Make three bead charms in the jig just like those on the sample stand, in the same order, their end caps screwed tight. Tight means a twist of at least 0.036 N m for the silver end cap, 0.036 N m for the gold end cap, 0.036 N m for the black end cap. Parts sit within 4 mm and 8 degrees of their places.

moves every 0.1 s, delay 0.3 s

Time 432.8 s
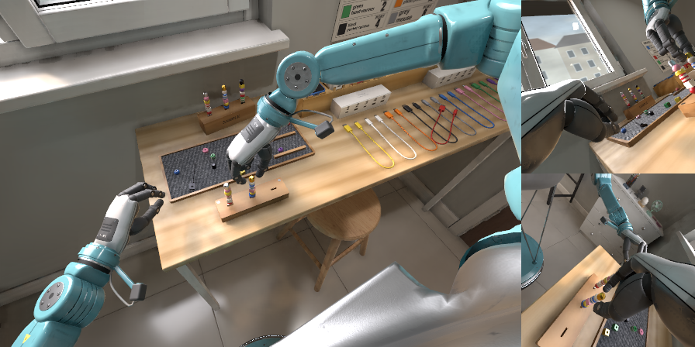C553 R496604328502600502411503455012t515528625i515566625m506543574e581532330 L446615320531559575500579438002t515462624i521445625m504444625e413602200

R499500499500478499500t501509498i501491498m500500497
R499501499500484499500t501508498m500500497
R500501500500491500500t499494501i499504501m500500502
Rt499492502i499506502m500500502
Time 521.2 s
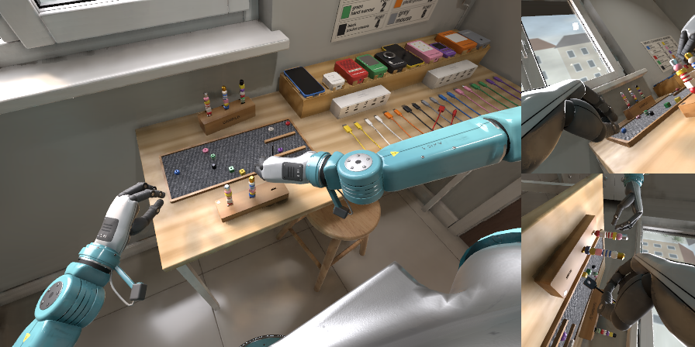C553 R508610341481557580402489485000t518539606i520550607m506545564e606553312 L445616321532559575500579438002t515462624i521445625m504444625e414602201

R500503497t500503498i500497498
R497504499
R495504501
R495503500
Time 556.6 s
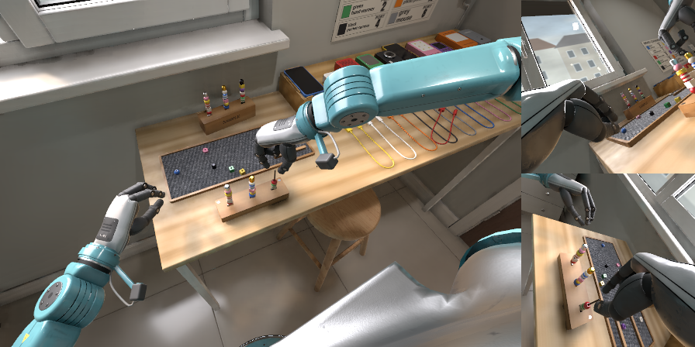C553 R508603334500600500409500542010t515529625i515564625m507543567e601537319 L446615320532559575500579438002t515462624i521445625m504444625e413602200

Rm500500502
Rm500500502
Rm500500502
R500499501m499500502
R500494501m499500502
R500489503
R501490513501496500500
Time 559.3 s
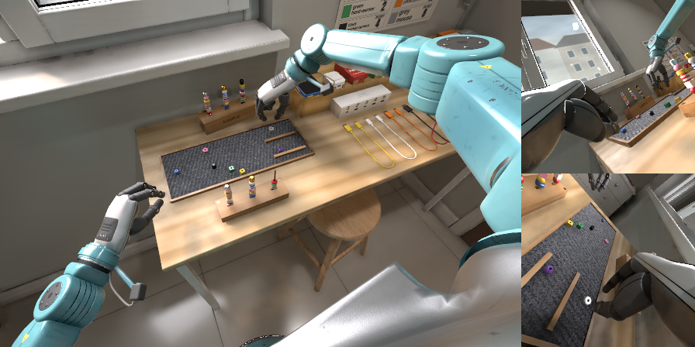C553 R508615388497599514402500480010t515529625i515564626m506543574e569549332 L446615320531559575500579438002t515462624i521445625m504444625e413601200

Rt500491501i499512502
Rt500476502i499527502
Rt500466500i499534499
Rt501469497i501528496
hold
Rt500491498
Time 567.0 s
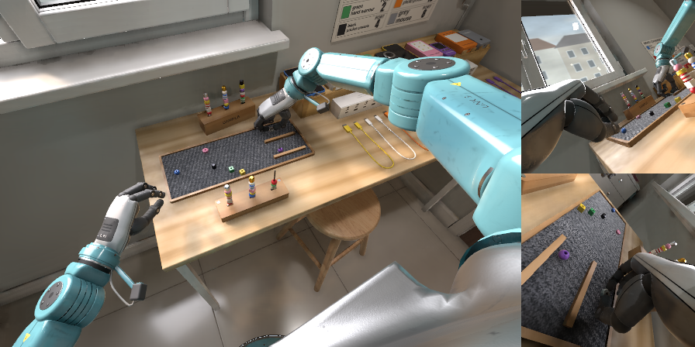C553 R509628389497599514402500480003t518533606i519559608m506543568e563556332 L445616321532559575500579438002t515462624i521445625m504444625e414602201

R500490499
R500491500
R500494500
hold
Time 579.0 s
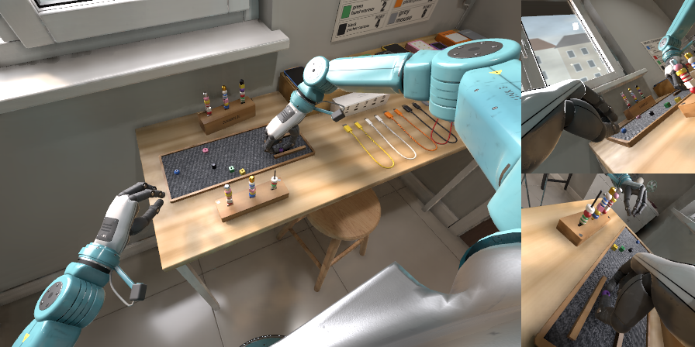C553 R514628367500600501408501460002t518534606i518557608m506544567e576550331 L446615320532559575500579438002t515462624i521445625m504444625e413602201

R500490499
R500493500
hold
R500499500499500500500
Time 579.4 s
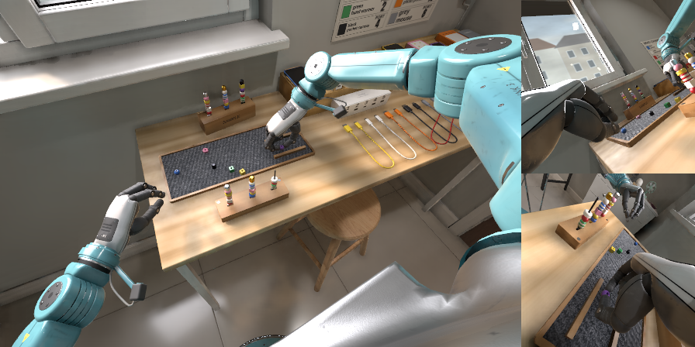C553 R515625367500600501408501460002t518533607i518557608m506544565e577548330 L446615320532559575500579438002t515462624i521445625m504444625e413602200

hold
hold
R499495498500502500500
R499490495500503500500e508490499
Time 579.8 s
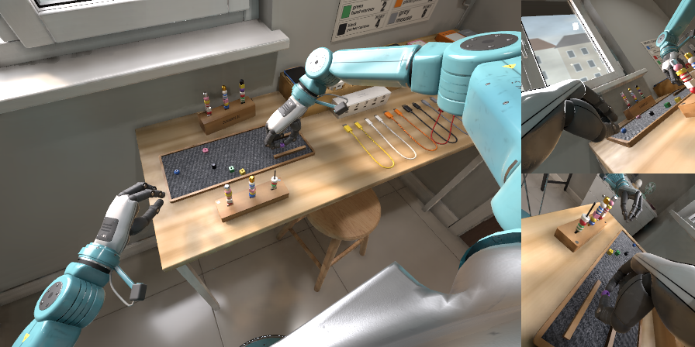C553 R515623367500600501408501460002t518533607i518557608m506544564e578548330 L446615320532559575500579438002t515462624i521445625m504444625e413602200

R499483492500505500500
R499479489500508500500
R497475485500511500500
R496474481500512501500
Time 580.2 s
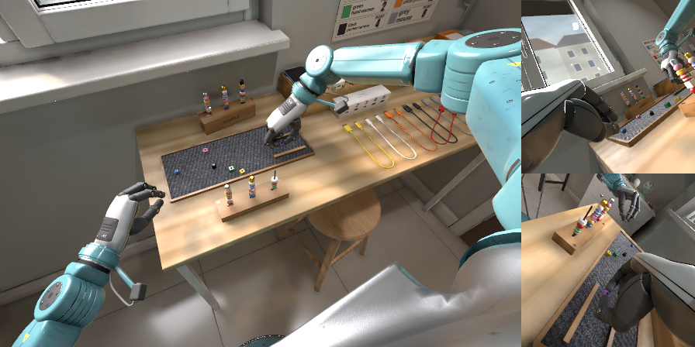C553 R514621366500600500408500462002t518533607i518557608m506544564e579546330 L446615320532559575500579438002t515462624i521445625m504444625e414602200

R495476479500514501500
R495479479499516500500
R496484480499517500500e516485491
R496488481499517500500
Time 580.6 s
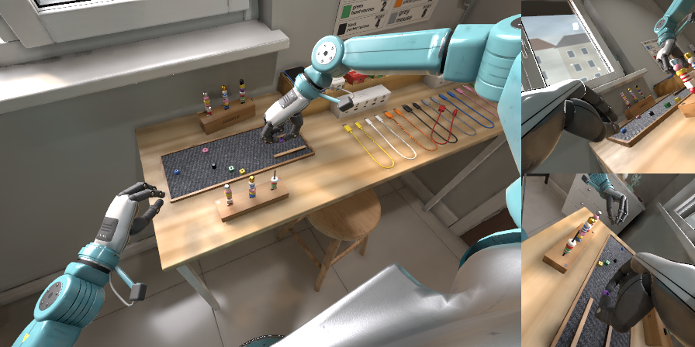C553 R513611360500600501403500475002t518533607i518557608m506544564e588539327 L445615320532559575500579438002t515462624i521445625m504444625e413602200

R496491481499517500500
R496492481499517500500t499505498i501496498
R495493479499517500500
R495495476500517500500
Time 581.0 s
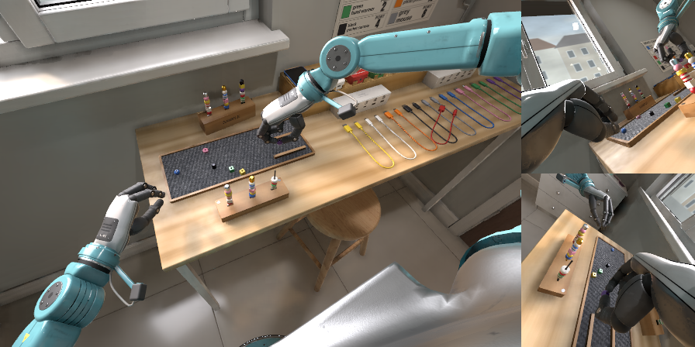C553 R511604352500600500400500499002t518533607i518557608m506544564e595534323 L446615320532559575500579438002t515462624i521445625m504444625e414602200

R495498475500515500500
R495500477500512501500
R496501481499508501500
R498501487499504500500
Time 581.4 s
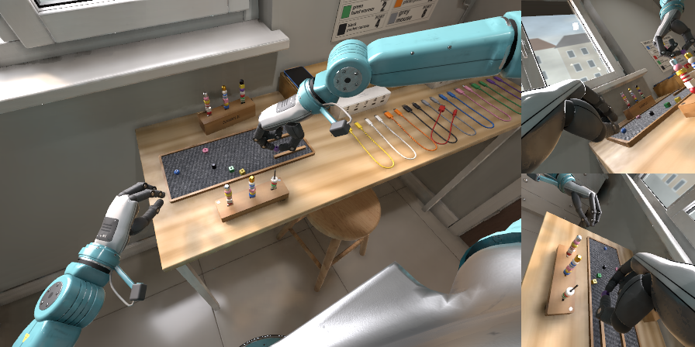C553 R510601343501600500403501523002t517534607i519557608m506544564e599531321 L445615320532559575500579438002t515462624i521445625m504444625e414602200

R500502494500502500500
R500504498
R501505499
R500505500
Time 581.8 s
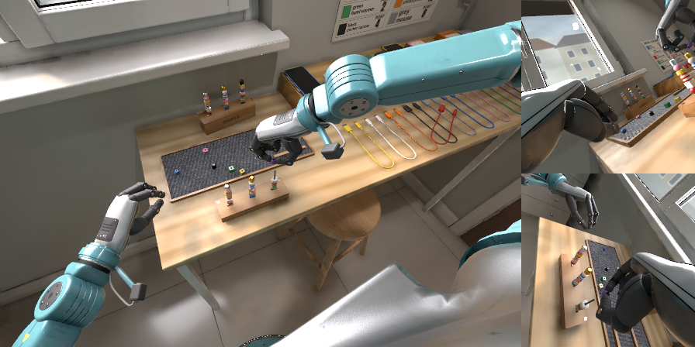C553 R508601335500600499406500535002t517534607i519557608m506544564e600532320 L446615320532559575500579438002t515462624i521445625m504444625e414602201

R500504500
hold
R501501500
hold
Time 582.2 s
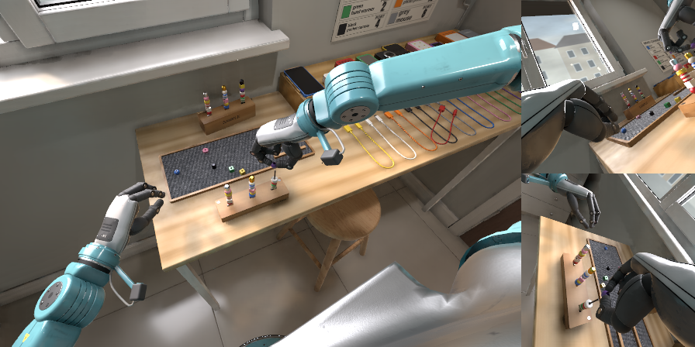C553 R508603334500600500406500535002t517534607i519557608m506544564e600533320 L446615320532559575500579438002t515462624i521445625m504444625e414602200

hold
hold
hold
R501501499
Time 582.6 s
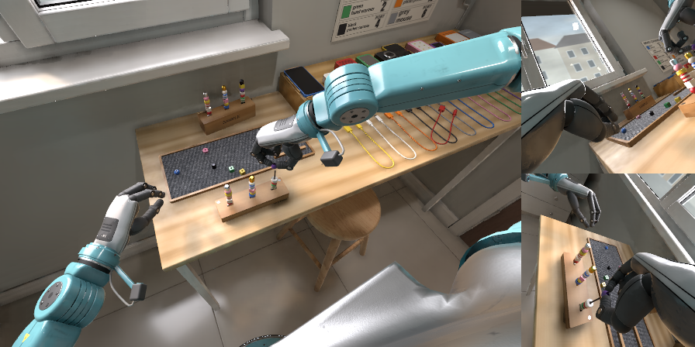C553 R508604334500600500406500535002t517534607i519557608m506544564e600533320 L445615320531559575500579438002t515462624i521445625m504444625e414602200

R501502499
R501503499
R500502499t502504498
R500501499
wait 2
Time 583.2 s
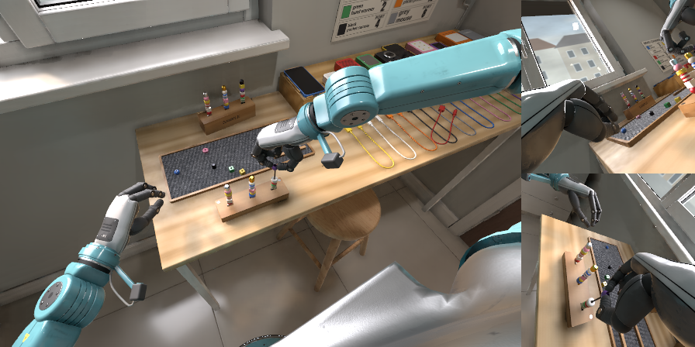C553 R509605334500600500406500535002t517534607i519557608m506544564e600534320 L446615320532559575500579438002t515462624i521445625m504444625e413602200

R500501500
hold
R500502501
R500503501
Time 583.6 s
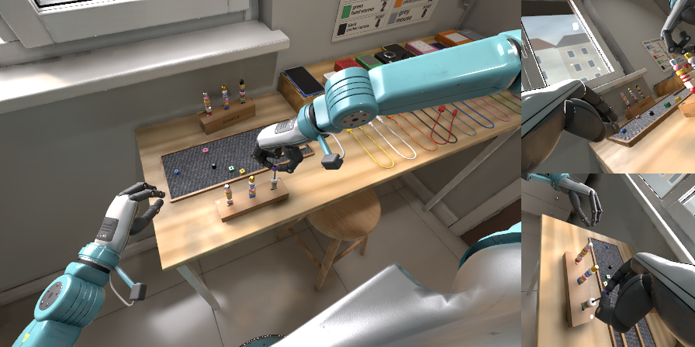C553 R509605334500600500406500535002t518534607i519557608m506544564e600534320 L446615320532559575500579438002t515462624i521445625m504444625e414602201

R500504500
R501504499
R501504500
R501504500
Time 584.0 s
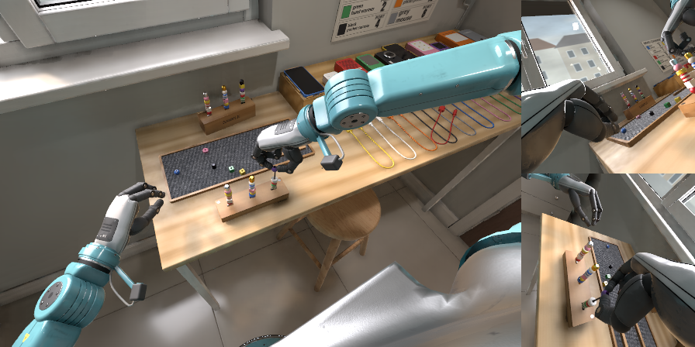C553 R509606334500600500406500535002t518534607i519557608m506544564e600534320 L446615320532559575500579438002t515462624i521445625m504444625e414602201

Re498497502
Le499500500
Re499499500
hold
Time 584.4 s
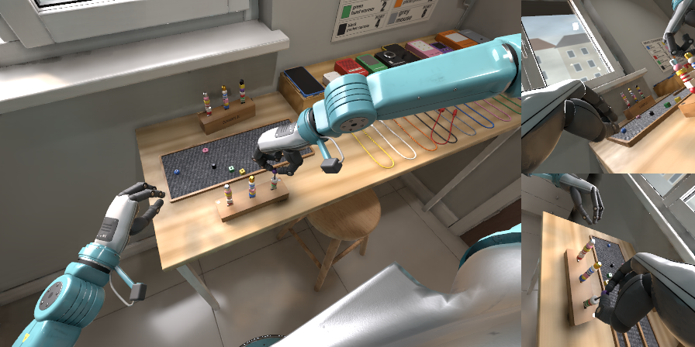C553 R509608334500600500406500535002t518534607i519557608m506544564e600535320 L446615320531559575500579438002t515462624i521445625m504444625e414602201

hold
hold
hold
Rt500503499i501497499
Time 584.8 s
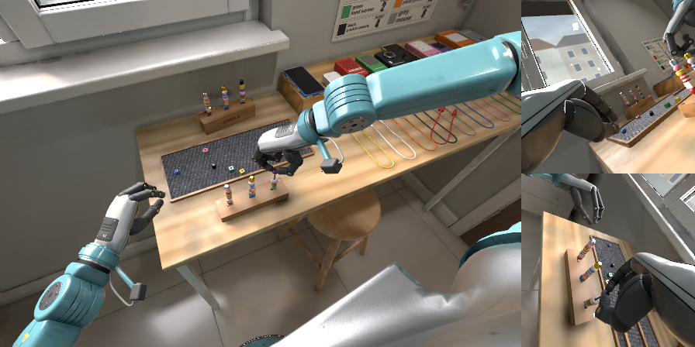C553 R509607334500600500406500535002t518534607i519557608m506544564e600534321 L445615320531559575500579438002t515462624i521445625m504444625e413602201

Rt500501500i500499500
Rt500499500i500501500
Rt500498500
Rt500497500i499505500m500500502
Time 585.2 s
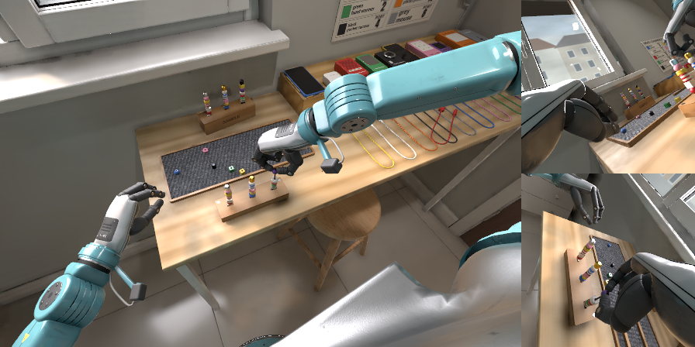C553 R509607334500600500406500535002t518534607i519557608m506544564e600534320 L446615320532559575500579438002t515462624i521445625m504444625e413602201

Rt500495501i499507500m500499505
Rt499497500m500499507
Rm500500506
Rm500500504
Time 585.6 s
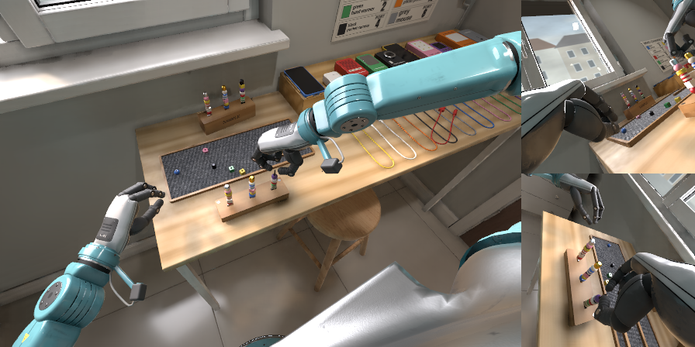C553 R509607334500600500406500535005t518532607i519559608m506544565e600534320 L446615320531559575500579438002t515462624i521445625m504444625e413602200

Rm500500503
hold
hold
R499494501
R498489502
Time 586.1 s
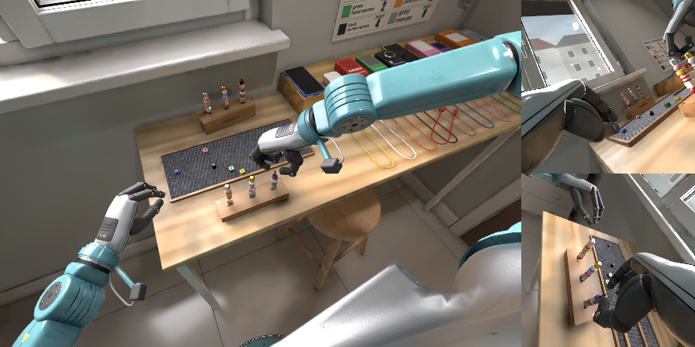C553 R509607334500600500406500535010t517529607i518564608m506543574e600534320 L446615320531559575500579438002t515462624i521445625m504444625e413602200

R494489505500496500500
R490494507500490500500
R489499508500486499500
R489501508500484500500
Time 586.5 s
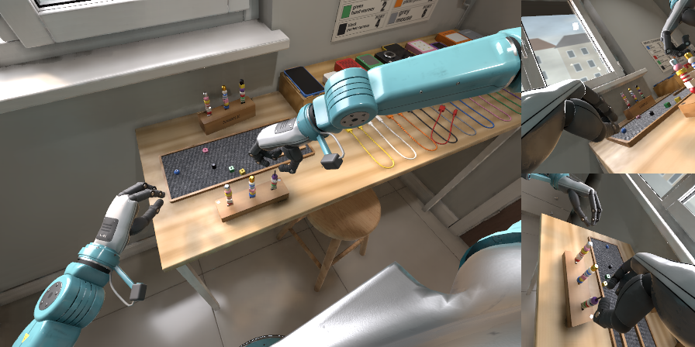C553 R508605334500600500406500535010t517529607i518564608m506543574e600533320 L446615320531559575500579438002t515462624i521445625m504444625e413602200

R490501508500484500500
R490501508500483500500
R489501507500483500500
R489502507500483500500
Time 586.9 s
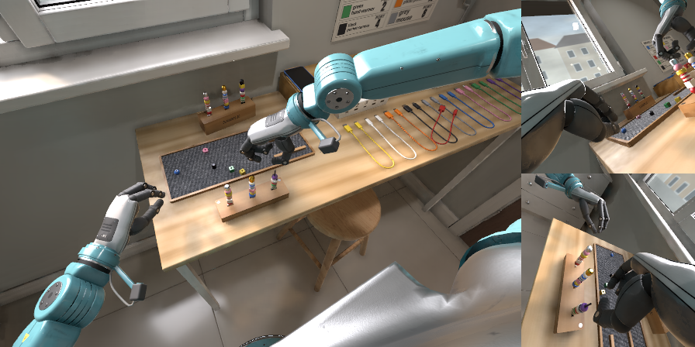C553 R504604337500600499401500515010t517529607i518564608m506543574e595531323 L446615320531559575500579438002t515462624i521445625m504444625e413602200

R489504508500483500500
R488505509501483500500
R488506509501483500500e478507509
R488508508500483500500
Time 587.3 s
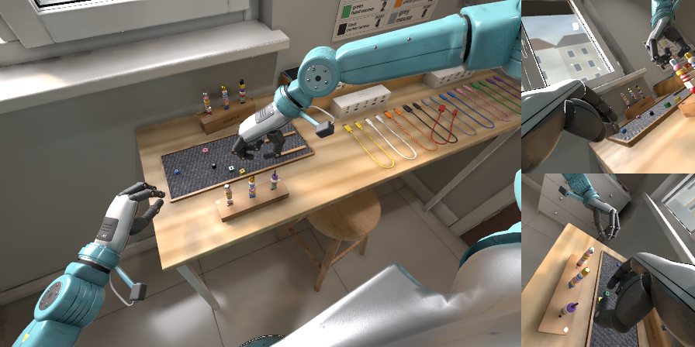C553 R500605341501600499400501491010t517529607i518564608m506543574e588531327 L446615320531559575500579438002t515462624i521445625m504444625e413602200

R488511509500483500500
R488513509500483500500
R488512508500485501500
R489511506500487501500
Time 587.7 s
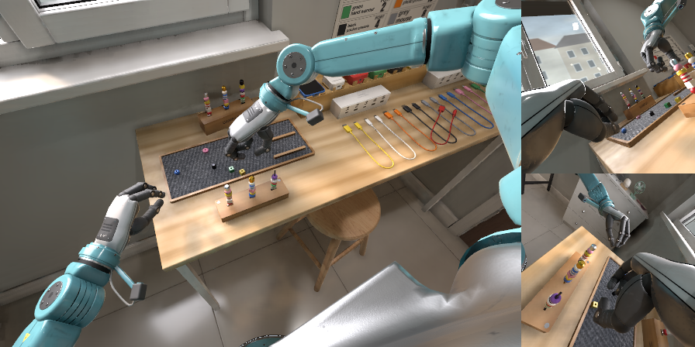C553 R494608344501600500406501467010t517529607i518564608m506543574e580535331 L445616321531559575500579438002t515462624i521445625m504444625e414602201

R492508505501490500500
R495505503501494500500
R498502502500497500500
hold
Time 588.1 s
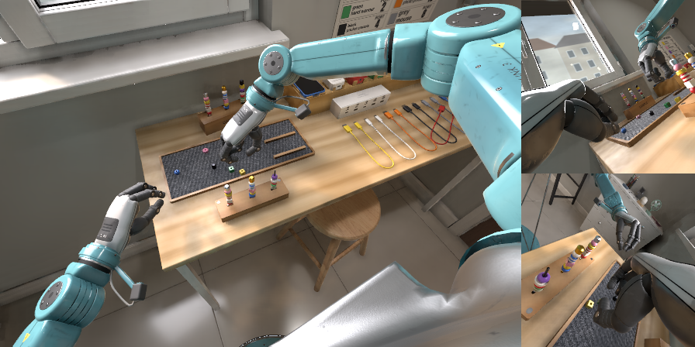C553 R490613347500600499414500448010t517529607i518564608m506543574e570541333 L445616321531559575500579438002t515462624i521445625m504444625e414602201

hold
hold
Rt500499501i499502502
Rt501493508i498509510
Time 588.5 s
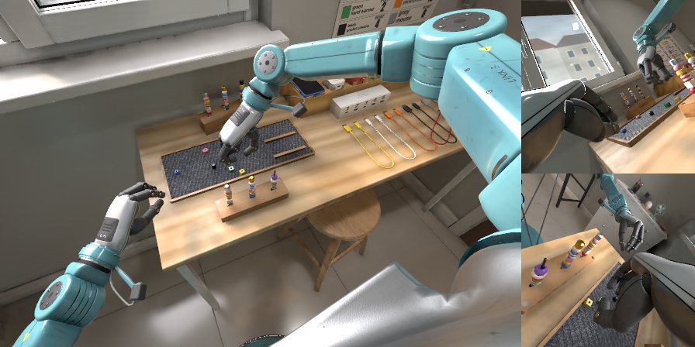C553 R489614348500600500417500445010t517529607i518564608m506543574e566543334 L445616321531559575500579438002t515462624i521445625m504444625e414602201

Rt501481516i497525516
Rt501468516i498532513
Rt500470509i500526505
Rt497478500
Ri501507498
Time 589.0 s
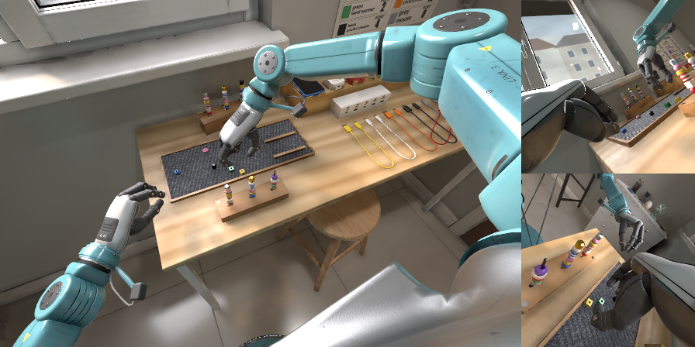C553 R489614348500600500417500445032t518516620i515583623m506543574e566543334 L445616321531559575500579438002t515462624i521445625m504444625e414602201

Ri500504499
hold
hold
hold
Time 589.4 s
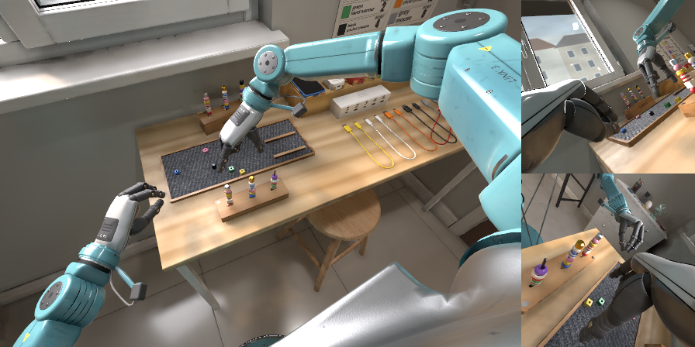C553 R489614348500600500417500445069t516490624i515603625m506543574e566543334 L445616321532559575500579438002t515462624i521445625m504444625e414602201

Rt500510501i500495501
R500499500t500516502i500489502
Rt500515501i500485501
Rt500512500i500487500
Rt500510500i500488500
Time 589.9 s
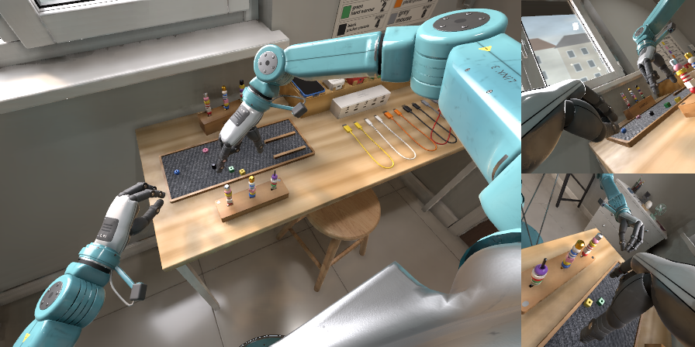C553 R489614348500600500417500445064t516494624i515602625m506543574e566543334 L445616321532559575500579438002t515462624i521445625m504444625e414602201

Rt499512500i500488500
Rt500512500i500487500
Rt500510500i500488500
Rt500509500i500488500
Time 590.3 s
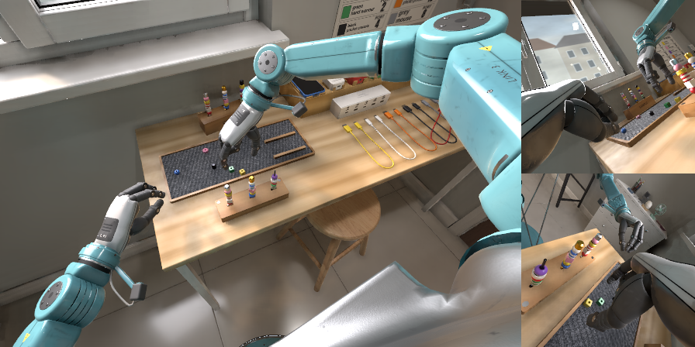C553 R489613348500600500417500445042t516508625i515587625m506543574e567542334 L445616321531559575500579438002t515462624i521445625m504444625e414602201

Rt500509500i500489500
Rt500509500i500495500
Rt500505500i500496500
Rt500501499
